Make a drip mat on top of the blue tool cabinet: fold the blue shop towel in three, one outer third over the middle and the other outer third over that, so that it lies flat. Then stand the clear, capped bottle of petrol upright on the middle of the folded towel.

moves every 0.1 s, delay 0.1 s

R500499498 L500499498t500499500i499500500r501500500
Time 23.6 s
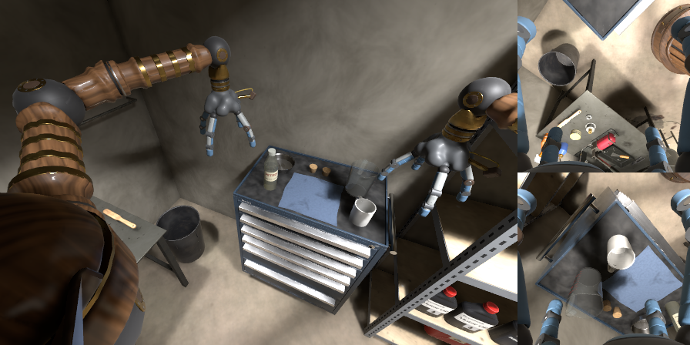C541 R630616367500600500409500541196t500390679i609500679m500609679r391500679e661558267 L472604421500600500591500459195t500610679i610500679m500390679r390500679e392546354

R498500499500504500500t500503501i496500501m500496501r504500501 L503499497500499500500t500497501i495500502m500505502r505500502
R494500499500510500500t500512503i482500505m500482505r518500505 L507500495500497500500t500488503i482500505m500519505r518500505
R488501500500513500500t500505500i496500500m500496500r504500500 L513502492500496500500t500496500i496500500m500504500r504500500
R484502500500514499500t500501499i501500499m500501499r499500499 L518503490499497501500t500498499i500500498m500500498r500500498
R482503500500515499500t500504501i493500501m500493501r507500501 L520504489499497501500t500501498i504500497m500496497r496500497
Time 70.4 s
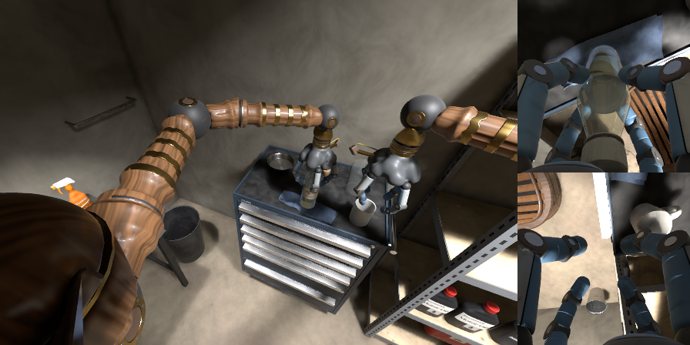C541 R595623360500600500597500523064t500458679i542500679m500542679r458500679e655552274 L557647403500600500599500486058t500538678i538500678m500461678r462501678e456564375

L499504498
L499502499
hold
L499499499
hold
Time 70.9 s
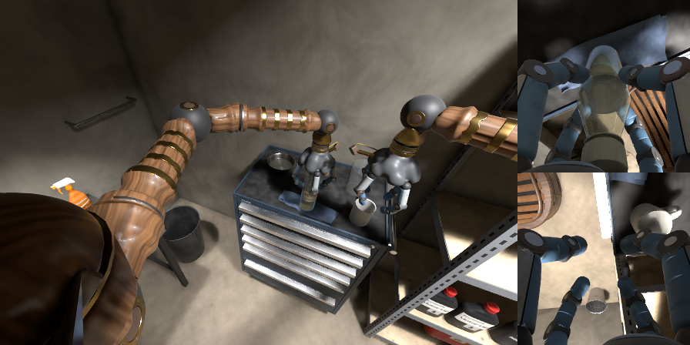C541 R595623360500600500597500523064t500458679i542500679m500542679r458500679e655552274 L557650403500600500599500486058t500538678i538500678m500461678r462501678e456566375

hold
L500499499t500494497i489499496m500511496r511499496
Lt500501500i499500500m500501500r501500500
Li501500500m500499500r499500500
Lt500501500i501500500m500499500r499500500
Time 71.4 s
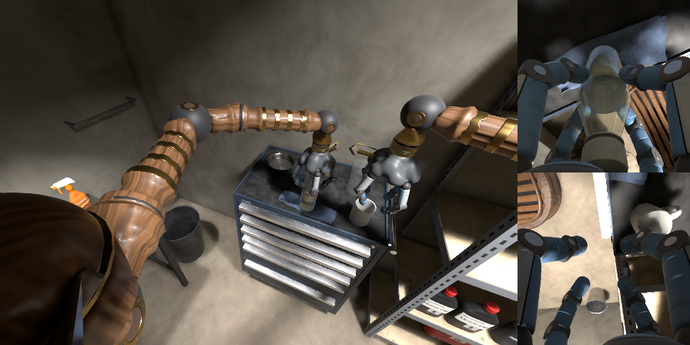C541 R595623360500600500597500523064t500458679i542500679m500542679r458500679e655552274 L557650403500600500599500486059t500539678i538501679m500461678r461501679e456566375

Lt500502500i502500500m500498500r498500500
Lt500502500i502500500m500498500r498500500
Lt500507500i509500499m500492499r492500499
Li508500500m500493500r493500500
Lt500505501
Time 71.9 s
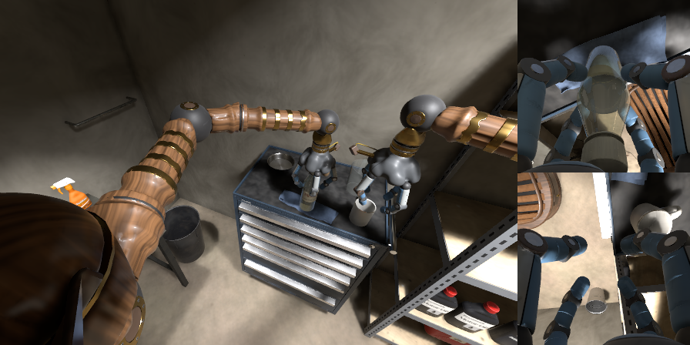C541 R595623360500600500597500523064t500458679i542500679m500542679r458500679e655552274 L557650403500600500599500486067t500543678i542501679m500457679r457501679e456566375

Lr498499500
L499494499e505497500
L499483499e505491500
L498469499e501484499
L496457499e502480499
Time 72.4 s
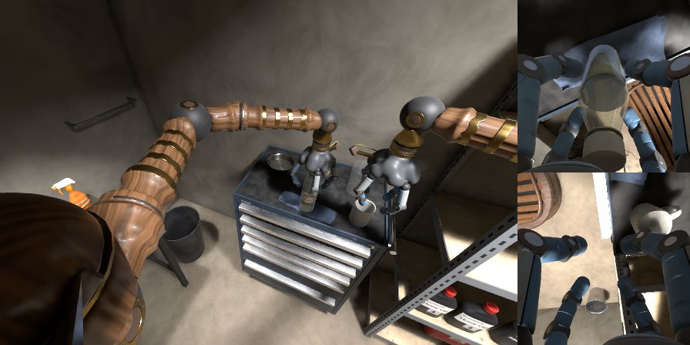C541 R595624360500600500597500523064t500458679i542500679m500542679r458500679e655553274 L557648403500600500599500486077t500548679i548501679m500452679r452500678e456565375

L494450502500499500500e500478498
L491449505500498500500e498475497
L484456510500497501500
L475465517500495501500
L468482524500494501500t500498500i498499500m500501500r501500500
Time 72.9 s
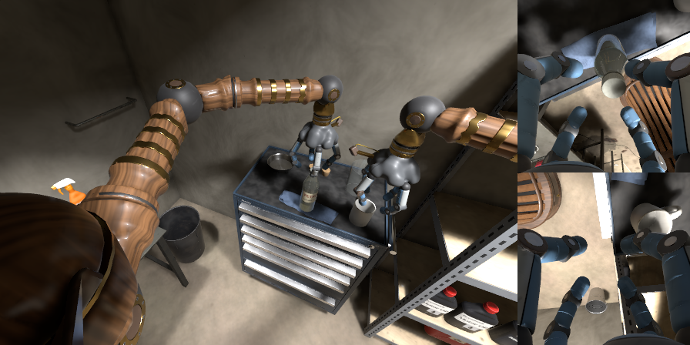C541 R595623360500600500597500523064t500458679i542500679m500542679r458500679e655552275 L553623406500600501599500489077t500548679i548501679m500451679r452500678e452551374

L464503528500494501500t500494498i492499498m500507498r506500498e484503500
L466521526500495501500t500498500i498500500m500502500r501500500
L472533522501495501500i499500500
L479540517501494501500t500496499i495500499m500504499r505500499
L485545513501494501500t500498500i499500500m500501500r500500501e500523503
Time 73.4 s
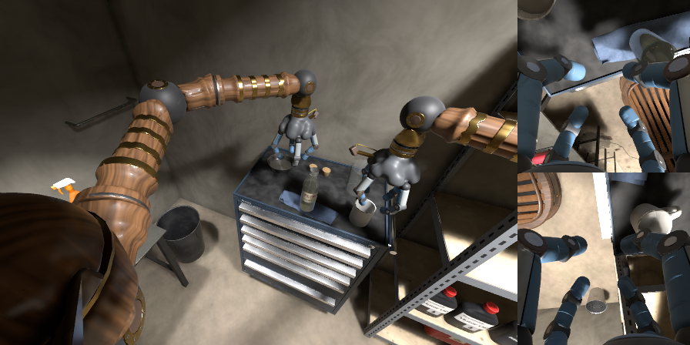C541 R595623360500600500597500523064t500458679i542500679m500542679r458500679e656552274 L536627419498600501600502499071t500546679i545500678m500455678r454500678e442553373

L491547508501495501500t500496501i496500501m500504501r503500501
L495548504502495501500t500497501i497500501r502500501
L498549501501494501500t500496500m500504500r504500500e508530502
L501550499501494500500t500495500i495500500m500505500r505500500e512526502
L503544497501495500500t500495500i495500500m500505500r505500500e512524501
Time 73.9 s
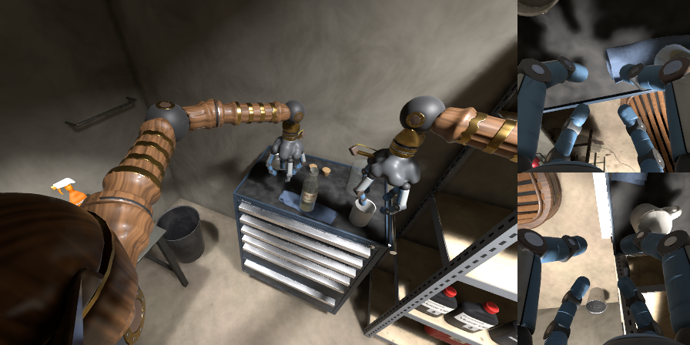C541 R595624360500600500597500523064t500458679i542500679m500542679r458500679e655552274 L531654424496600501599504511062t500540679i540500679m500459679r458500679e442567374

L503533496501495501500t500495500i495500500m500505500r505500500
L502519497502496501500m500505500r505500500
L500507497501498500500t500497499i496500499m500504499r503500499
L499500498t500493497i489500496m500510496r510500496
Lt500501500i499500500m500501500r502500500
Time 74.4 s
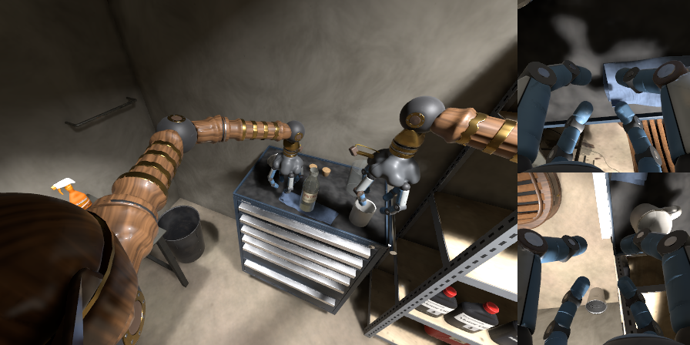C541 R595624360500600500597500523064t500458679i542500679m500542679r458500679e655552274 L532669423495600502598505518048t500534679i534500679m500466679r465500679e444575374

Lt500502501i502500501
L499504498m500496502r497500502
L496512496i503500501
L494516495
L494515494
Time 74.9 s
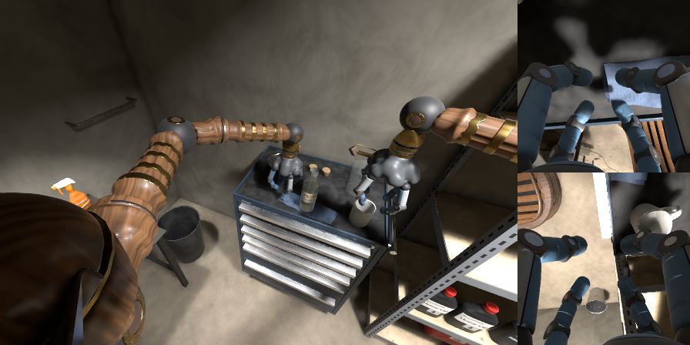C541 R595624360500600500597500523064t500458679i542500679m500542679r458500679e655552274 L531672423495600502598505518047t500534679i533500679m500467679r467500678e444577374

L495513492e499508499
L495511491e498505499
L495508492
L496506493
L497504494
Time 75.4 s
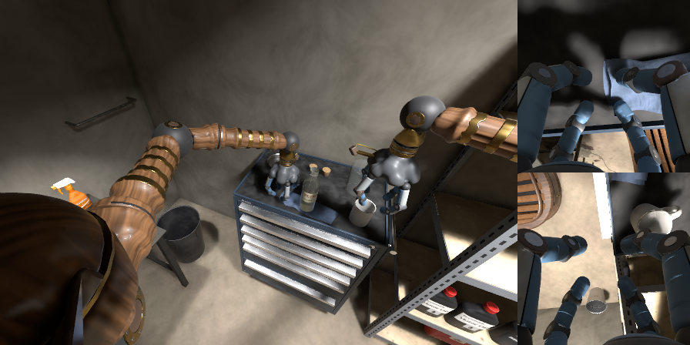C541 R595623360500600500597500523064t500458679i542500679m500542679r458500679e655552274 L528679420495600502598504518047t500534679i533500679m500467679r467500678e441580374

L498502497
hold
hold
Lr499500501
L499497499t500501501
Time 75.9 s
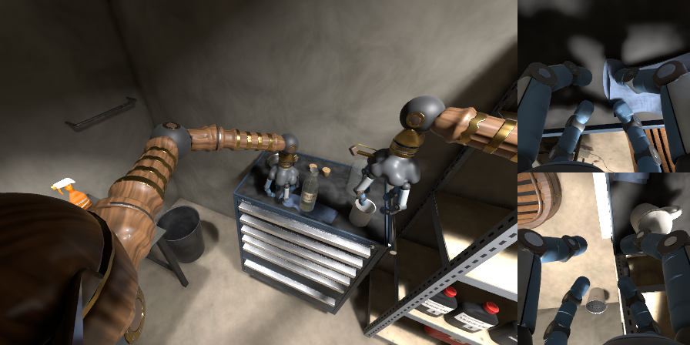C541 R595623360500600500597500523064t500458679i542500679m500542679r458500679e655552275 L528680419496600502598504518047t500533678i533500679m500467679r467500678e439580374

L499487499
L498474499
L496461498500502500500e497479501
Re499502502 L493454497500504499500e493474500
Re499502502 L490451497500505499500e490475499
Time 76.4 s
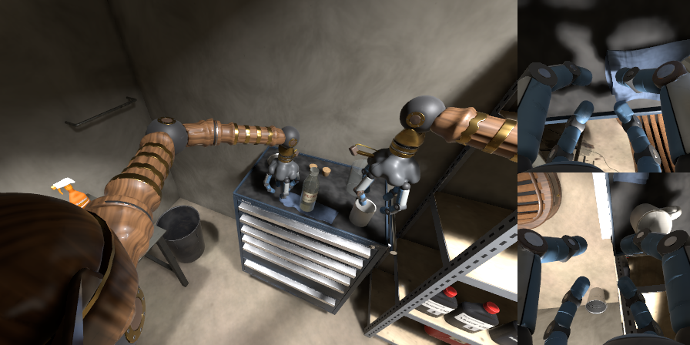C541 R595623360500600500597500523064t500458679i542500679m500542679r458500679e655552274 L527670418496600502598504517048t500534679i533500679m500467679r466500679e437574373

L488453496499506499500e489477498
L485454497499506499500
L482456496499506499500
L480457495498506500500
L479459495498506500500e485480494
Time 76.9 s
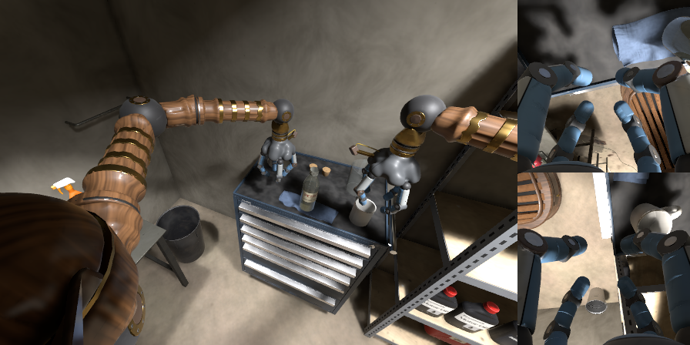C541 R595623360500600500597500523064t500458679i542500679m500542679r458500679e655552274 L520644417498600502600502506048t500534679i533500679m500467679r466500679e426560371

L478464495499506499500e483481493
L480470495499506499500
L485478496499506499500
L490486497499505500500
hold
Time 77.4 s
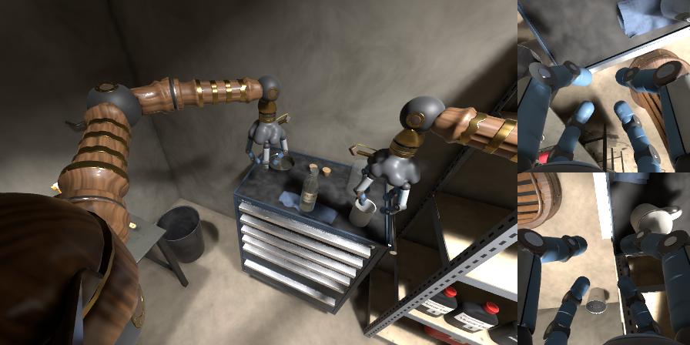C541 R595623360500600500597500523064t500458679i542500679m500542679r458500679e656552275 L509627415500600501600500494048t500534679i533500679m500467679r466500679e416552367

hold
hold
hold
hold
hold
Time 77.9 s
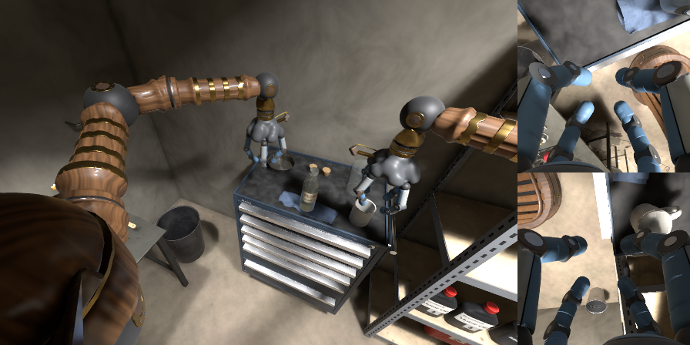C541 R595623360500600500597500523064t500458679i542500679m500542679r458500679e655552274 L508626415500600500600500492048t500534679i533500679m500467679r466500679e415551367

hold
L500499499
hold
hold
hold
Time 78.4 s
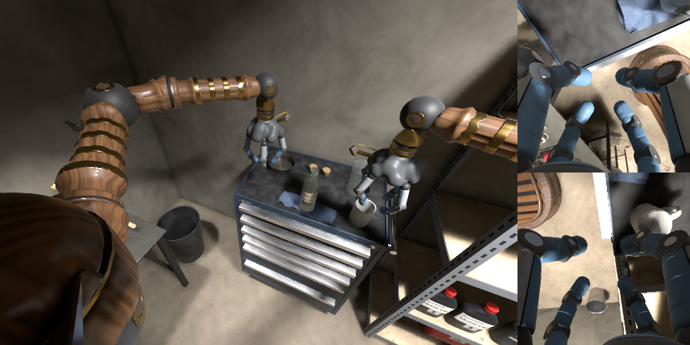C541 R595623360500600500597500523064t500458679i542500679m500542679r458500679e655552275 L508626415500600500600500492048t500534679i533500679m500467679r466500679e415551367

hold
hold
hold
hold
hold
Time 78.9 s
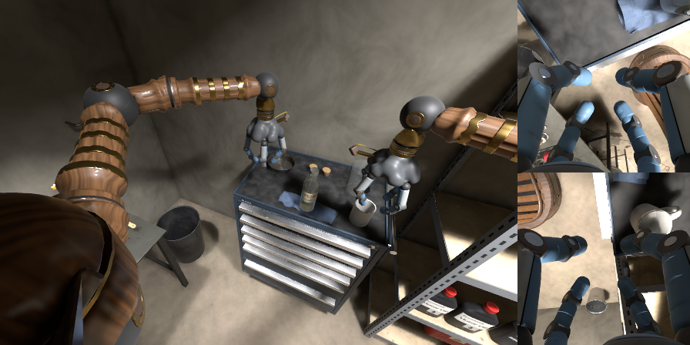C541 R595623360500600500597500523064t500458679i542500679m500542679r458500679e655552274 L508626415500600500600500492048t500534679i533500679m500467679r466500679e415551367

done
